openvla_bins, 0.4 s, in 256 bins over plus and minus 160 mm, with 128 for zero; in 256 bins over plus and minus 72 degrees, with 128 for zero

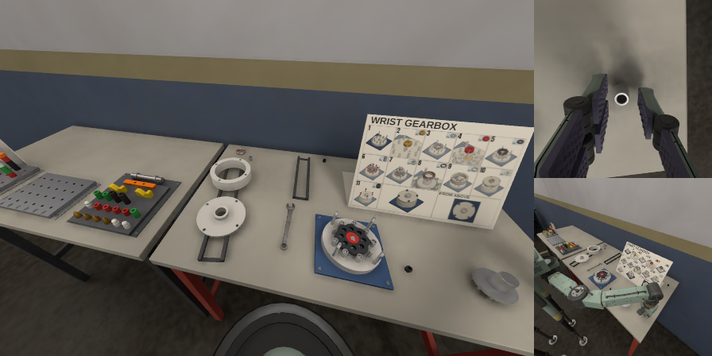R 679 249 400, 0 74 67, 92 25 -28, 27. Base. Head 12 42. Camera 488, 0 -74 -67

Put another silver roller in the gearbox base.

128 128 128 128 128 128 1 128 128 128 128 128
